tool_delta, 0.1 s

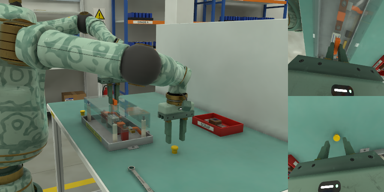R 105 341 867, 0 100 0, -89 0 -45, 42. L -118 262 1062, 0 100 0, 89 0 46, 14. Base. Camera 392, 0 22 97, 100 0 0

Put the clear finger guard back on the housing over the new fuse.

R500500500 L500500501500500500486 B500500500
